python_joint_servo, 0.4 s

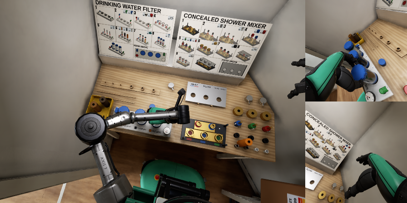R joints -30 138 48 94 94 -54 48, 584 -208 466, 21 0 -98, 98 0 21, 96, tips 15 -12 123, 21 106 124, 4 106 125, -13 107 122, -28 104 102. L joints 102 46 -110 115 77 -110 159, 405 232 179, 1 -1 -100, 3 -100 1, 47, tips 14 -15 124, 24 -77 125, 6 -78 125, -10 -43 56, -22 -42 51. Torso joints 328. Base. Camera 204 191 1023, 30 9 -95, 25 -97 -1
right.servo_j([-0.532, 2.404, 0.845, 1.645, 1.640, -0.935, 0.845])
right.gripper.move(0.096)
right.move_thumb(0.015, -0.012, 0.123)
right.move_index(0.021, 0.106, 0.124)
right.move_middle(0.004, 0.106, 0.125)
right.move_ring(-0.013, 0.107, 0.122)
right.move_little(-0.028, 0.104, 0.102)
left.servo_j([1.783, 0.802, -1.920, 2.009, 1.349, -1.913, 2.781])
left.gripper.move(0.047)
left.move_thumb(0.014, -0.015, 0.124)
left.move_index(0.024, -0.077, 0.125)
left.move_middle(0.006, -0.078, 0.125)
left.move_ring(-0.010, -0.043, 0.056)
left.move_little(-0.022, -0.042, 0.051)
torso.move(0.328)
base.move(0.000, 0.000, 0.000)

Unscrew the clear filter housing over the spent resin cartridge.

right.servo_j([-0.528, 2.407, 0.850, 1.636, 1.649, -0.943, 0.836])
left.servo_j([1.824, 0.794, -1.951, 2.009, 1.367, -1.901, 2.761])
left.gripper.move(0.034)
left.move_thumb(0.015, -0.017, 0.124)
left.move_index(0.024, -0.076, 0.125)
left.move_middle(0.006, -0.077, 0.125)
left.move_ring(-0.010, -0.044, 0.055)
torso.move(0.324)
